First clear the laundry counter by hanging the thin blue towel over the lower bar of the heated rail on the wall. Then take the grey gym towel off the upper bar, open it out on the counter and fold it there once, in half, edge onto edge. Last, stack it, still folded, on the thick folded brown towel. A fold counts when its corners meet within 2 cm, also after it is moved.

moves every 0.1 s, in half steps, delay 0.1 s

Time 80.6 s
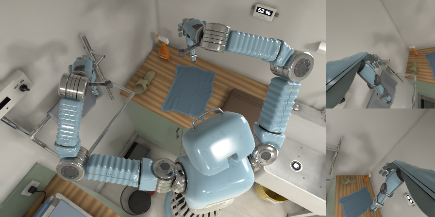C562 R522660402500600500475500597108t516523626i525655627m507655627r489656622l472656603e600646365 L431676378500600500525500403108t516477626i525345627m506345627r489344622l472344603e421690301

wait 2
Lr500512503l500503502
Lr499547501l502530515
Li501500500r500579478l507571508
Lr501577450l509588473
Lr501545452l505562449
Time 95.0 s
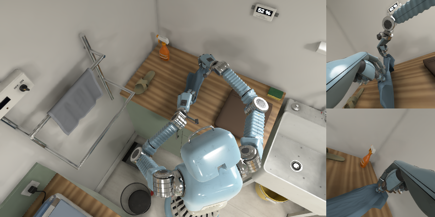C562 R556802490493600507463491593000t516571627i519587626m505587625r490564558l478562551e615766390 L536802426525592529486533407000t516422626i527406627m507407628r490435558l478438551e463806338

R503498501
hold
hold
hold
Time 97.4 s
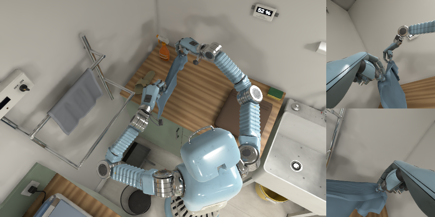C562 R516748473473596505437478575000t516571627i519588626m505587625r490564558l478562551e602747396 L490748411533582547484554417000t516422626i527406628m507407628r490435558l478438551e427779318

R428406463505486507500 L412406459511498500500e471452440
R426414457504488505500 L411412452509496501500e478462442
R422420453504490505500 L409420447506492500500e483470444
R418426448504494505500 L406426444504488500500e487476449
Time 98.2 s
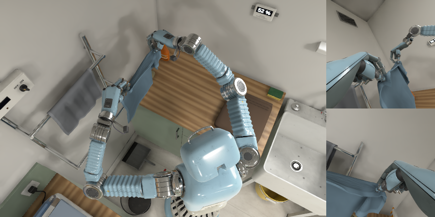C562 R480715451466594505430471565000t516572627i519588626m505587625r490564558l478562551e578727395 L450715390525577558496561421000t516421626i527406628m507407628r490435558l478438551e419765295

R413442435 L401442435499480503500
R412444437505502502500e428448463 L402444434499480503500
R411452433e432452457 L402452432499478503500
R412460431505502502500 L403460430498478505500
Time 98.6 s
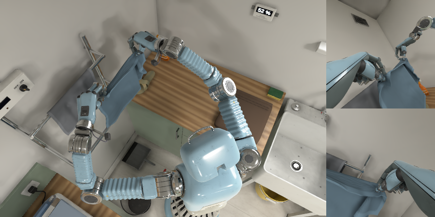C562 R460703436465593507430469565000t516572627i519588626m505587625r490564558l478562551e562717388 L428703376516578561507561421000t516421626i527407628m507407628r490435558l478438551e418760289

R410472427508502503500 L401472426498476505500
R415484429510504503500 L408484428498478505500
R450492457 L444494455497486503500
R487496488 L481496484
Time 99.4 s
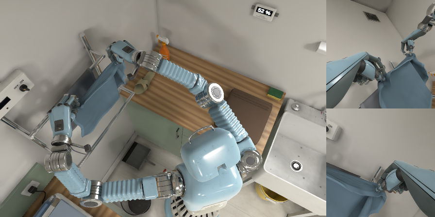C562 R441698420464592512432465564000t516572627i519588626m505587625r490564558l478562551e546709376 L407698361503579561518560422000t516421626i527407628m507407628r490435558l478438551e418757284

L501498497
hold
R509500507500502500500
R495504493502502499500 L489502489498496501500
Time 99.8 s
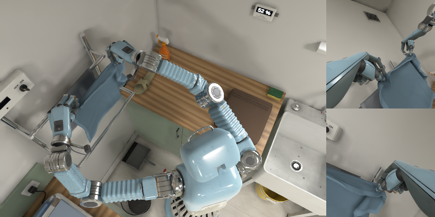C562 R440698420463592512432464564000t516572627i519588626m505587625r490564558l478562551e546710376 L407698361503579561518560422000t516421626i527407628m507407628r490435558l478438551e418756284

R464512467504504500500 L458512462494488502500
R441526445506506500500 L436526445491484504500
R440542444507506497500 L438542444489486504500
R458560456505506496500 L454558458484488504500
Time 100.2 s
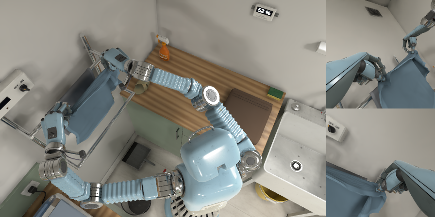C562 R431702411463592515434463565000t516572627i519588626m505587625r490564558l478562551e541710373 L398703352497582558524557421000t516421626i527407627m507407628r490435558l478438551e418758283

R480576475502506493500e491526505 L476574475480492503500
R497590486499506492500e500530517 L492588486477496502500
R505600492498506490500e507540525 L504600488477500502500
R514608491496506491500e514542531 L510606488479500501500
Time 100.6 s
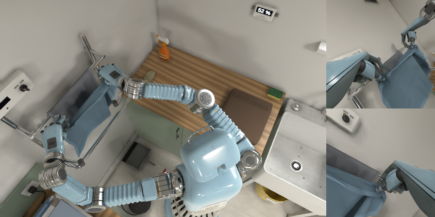C562 R426719405468593517434465567000t516572627i519588626m505587625r490564558l478562551e537716373 L393720346493589546527546415000t516421626i526407627m507407628r490435558l478438551e420766280

R524608489496506491500 L520606486481500501500
R536602488495508491500 L532600482484502502500
R545594483493508492500 L543594477487502501500
R552584478493508494500 L548586473489502500500e540560453
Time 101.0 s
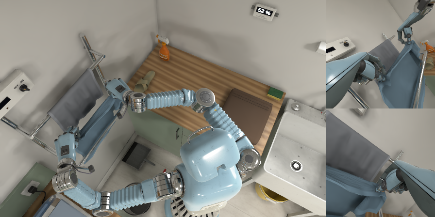C562 R431742401475596515436472571000t516572627i519588626m505587625r490564558l478562551e540725379 L397743343493593535526536410000t516422626i526407627m507407628r490435558l478438551e425781277

R557572476493506494500 L553574469490504497500e543550443
R558564474492506495500 L554564467493504494500
R556558479490508497500 L550558473495502493500e545544460
R547556484491508499500 L543556477496500491500e547536450
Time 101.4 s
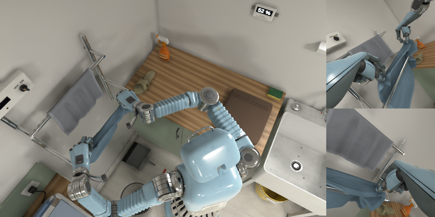C562 R442757394478597511438477575000t516572627i519588626m505587625r490564558l478562551e547733386 L408758336495595531526532409000t516422626i526407627m507407628r490435558l478438551e434794268

R540554487491506499500 L535554480498500488500e545534461
R533552490491506499500 L527552481498500488500
R528552494490508502500 L521552488497498486500
R524552495491508504500e514528508 L516552492499498485500
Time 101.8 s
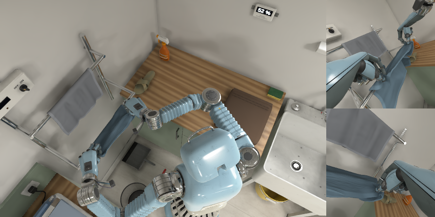C562 R449769391477597505441482579000t516572627i519588626m505587625r490564558l478562551e551740389 L415770332503595530529528409000t516422626i526407627m507407628r490435558l478438551e444802261

R522552496491508504500 L515552490499498485500
R522550496491506504500 L515552490499498485500e542534497
R522552496489506504500 L516552492499496485500e540536498
R519544499491506505500 L513544495499498487500
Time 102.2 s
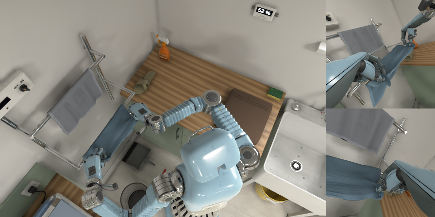C562 R452780389474597499446486583000t516572627i519588626m505587625r490564558l478562551e554747390 L418781330512594531534525409000t516422626i526407627m507407628r490435558l478438551e454810260

R513524499 L509524496
L506506498499500498500
hold
hold
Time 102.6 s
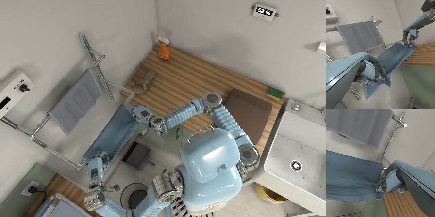C562 R454785388472596497447488584000t516572627i519588626m505587625r490564558l478562551e555752391 L420786329516594531536524410000t516422626i526407627m507407628r490435558l478438551e459813260

hold
hold
hold
R503498503
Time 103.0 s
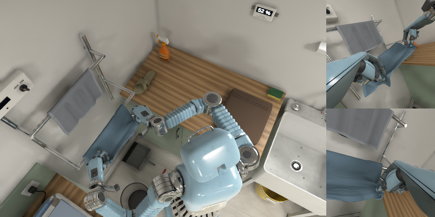C562 R454785388472596497447488584000t516572627i519588626m505587625r490564558l478562551e555752391 L420786329516594531536524410000t516422626i526407627m507407628r490435558l478438551e459813259

hold
hold
hold
hold
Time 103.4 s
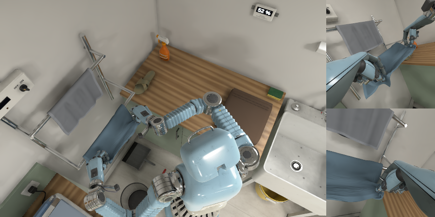C562 R454785388472596497447488584000t516572627i519588626m505587625r490564558l478562551e555752391 L420786329516594531536524410000t516421626i526407627m507407628r490435558l478438551e459813259

hold
hold
hold
Rt502522492i502491497m500493497r500500501l501500501 Lt502482492i497508496m498513494r500500501l501500501
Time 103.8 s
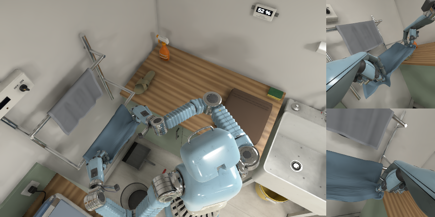C562 R454785388472596497447488584000t516572627i519588626m505587625r490564558l478562551e555752391 L420786329516594531536524410000t516421626i526407627m507407628r490435558l478438551e459813259

Rt501512498i505503500m501505500r501498504l501501503 Lt501493498i499498499m499500498r500500502l501500503
Rt500500501i504516502m500520502r500499507l501499506 Lt501506500i499486500m500486499r500501507l502503507
Rt499493499i503521501m502524501r500499511l502498509 Lt500512500i500482500m500481499r500501508l502503508
Rt499492499i502521501m501522501r500500509 Lt500515500i499483500m500482500l501501508
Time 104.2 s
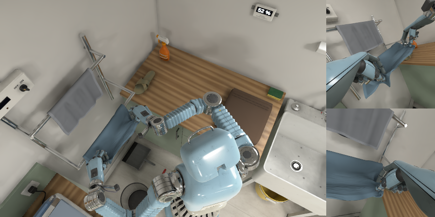C562 R454785388472596497447488584003t517575627i524594627m506594626r491563562l478562554e555752391 L420786329516594531536524410002t517421626i526402627m507403627r491436560l479438554e459813259

Rt500496499i501512500m501510500l501500505 Lt499512500m500490500
Rt500498500i501504499m500502500r500500503 Lt500503501i500497500m500498500r500500503l501500502
Rt500498500i500499500m500498500r500500502 Lt500500501i500501500l501499501
R508472510497504508500t500497499i500501500m500499500l501500501 L501472504506496493500t500501499i500501500m500500501r500500503
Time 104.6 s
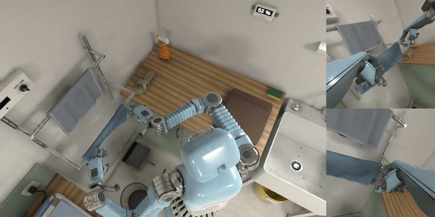C562 R454785389472596497448488584031t516567629i526613627m507614627r491563571l479561562e555752391 L420786329516594531536523410034t516436629i525386627m507386627r491436568l479440562e459813259

R520426525490510525500i500501500m500501500e535488514 L503424507515486484500t501499498m500499500r499500503
R521402537484512538500t500498500i500502500m500502500e545488517 L500400511522480474500t500502499i500498500m500498500
R509410541483512539500m500502500 L487408511525476471500t500501500
R490430542482512537500 L467430510525474469500r500501501l501500500
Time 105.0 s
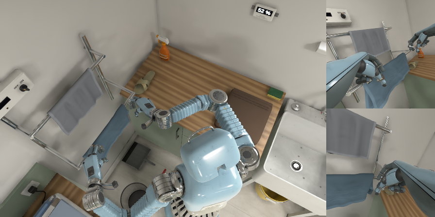C562 R456769394454588492456486589034t516564627i526614627m507614627r491563572l479561563e561751393 L420770332524587544549528417034t516437627i525386627m507386627r490436570l479439563e452809260

R473448542483510534500 L450448510524474467500
R462466542482510532500 L440464510523474466500
R452480544480508533500 L431480509523472466500e492504531
R444490545480508533500 L424490509523472466500e496508536
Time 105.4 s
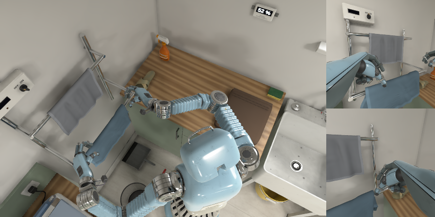C562 R450759402435575485465488593035t516563627i526615627m507615627r491563572l479561563e562754393 L411759334533572561568527432036t516437627i525385627m507385627r490437571l479439563e446806264

R442496544482508530500 L423494510523472466500
R442500539482506530500 L425496511521472466500
R444502538482506530500 L430500514520472467500
R446506538481504529500e462520478 L436506518520474469500
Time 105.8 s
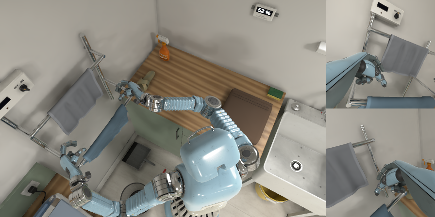C562 R437756411420555479472496596035t516563627i526615627m507615627r491563572l479561563e555760390 L394756337535551579586517451036t516437627i525385627m507385627r490437571l479439563e444806270

R448514532480502527500 L441512520519476471500
R451518529480500527500 L449518524517478472500
R452522527481498524500 L456524525517482472500
R454526524481496522500e463506476 L459526528515482473500
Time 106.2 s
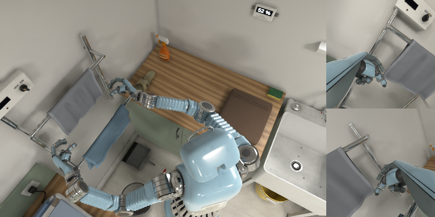C562 R425758418410535473473505596035t516563627i526615627m507615627r491563572l479561563e547765385 L381757342529531590595502468036t516437627i525385627m507385627r490437571l479439563e443808278

R454530524481496522500e461494476 L462528529515482473500
R467524519485498516500e470490482 L472522523512486481500
R486512508493500509500e486496490 L487510511505494492500
Re497500497
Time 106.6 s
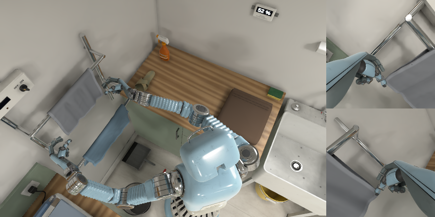C562 R415763423407516466468514594035t516563627i526615627m507615627r491563572l479561563e540764380 L372762348523515596597486479036t516437627i525385627m507385627r490437571l479439563e445810286

hold
hold
hold
L502500499
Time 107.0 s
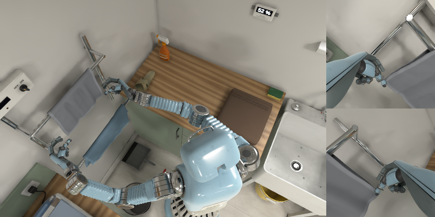C562 R415763423407515467468514594035t516563627i526615627m507615627r491563572l479561563e540764380 L372762348523515596597486479036t516437627i525385627m507385627r490437571l479439563e445810286

R501498497
hold
hold
hold
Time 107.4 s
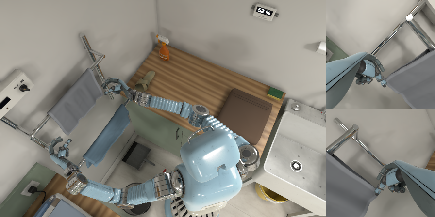C562 R415763423407515467469514594035t516563627i526615627m507615627r491563572l479561563e540764380 L372762348523515596597486479036t516437627i525385627m507385627r490437571l479439563e445811286

R502500499
hold
hold
hold
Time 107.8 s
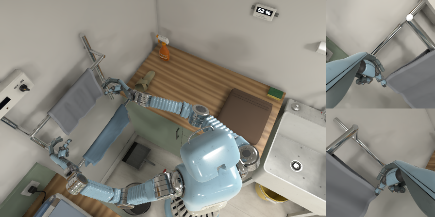C562 R415763423407515467469514594035t516563627i526615627m507615627r491563572l479561563e540764380 L372762348523515596597486479036t516437627i525385627m507385627r490437571l479439563e445811286

hold
hold
R493498488 L508500514
R484498474e490490495 L515500529
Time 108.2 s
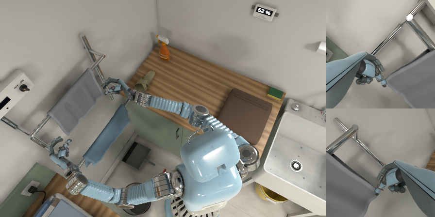C562 R415763423407515467469514594035t516563627i526615627m507615627r491563572l479561563e540764380 L372762348523515596597486479036t516437627i525385627m507385627r490437571l479439563e445811286

R482500470e490484497 L518500532
R486500473e493484498 L520500529
R486498473e490488495 L519500527
R486498475e489492493 L519500527
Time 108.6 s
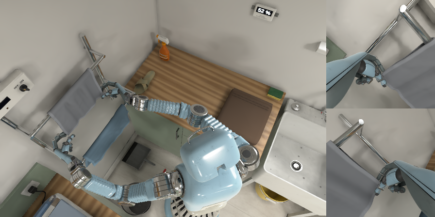C562 R411763417407515467469514594035t516563627i526615627m507615627r491563572l479561563e538762379 L375763354523515596597486480036t516437627i525385627m507385627r490437571l479439563e446812290

R486500475e489492493 L516498526
R487500477e491492493 L516498524
R492498486 L512498515
hold
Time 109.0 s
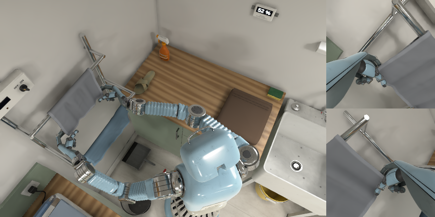C562 R408763411407515467469514594035t516563627i526615627m507615627r491563572l479561563e535760377 L379762360523515596597486479036t516437627i525385627m507385627r490437571l479439563e447813293

hold
Rt500503499i500495500m500495500 Lt500496499i500505500m500505500
hold
Rt500503499i500495500m500495500 Lt500496499i500505500m500505500
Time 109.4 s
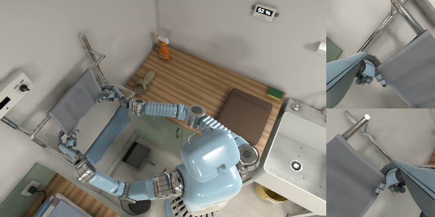C562 R408763411407515467469514594032t516564627i526613627m507613627r491563572l479561563e535760377 L379762360523515596597486479032t516436627i526387627m507387627r490437571l479439563e447813293

Rt500505502i500495500m500495500 Lt500495502i500505500m500505500
R502500499t500505500i500495500m500495500 Lt500495500i500505500m500505500
Rt500506499i500495500m500495500 Lt500494499i500505500m500505500
Rt500504498i500495500m500495500 Li500505500m500505500
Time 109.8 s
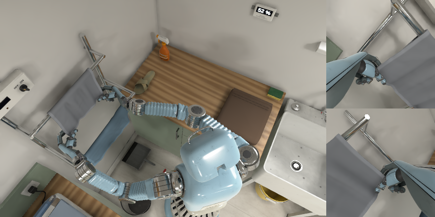C562 R408763411407515467469514594020t516570628i526606627m507606627r491563572l479561563e535760377 L379762360523515596597486479019t516429627i526394627m507393627r490437571l479439563e447813293

Ri500495500m500495500 Lt500497499i500505500m500505500
Ri500495500m500495500 Lt500499500i500505500m500505500
Ri500495500m500495500 Li500505500m500505500
Rt500504500i500495500m500495500 Lt500497500i500505500m500505500
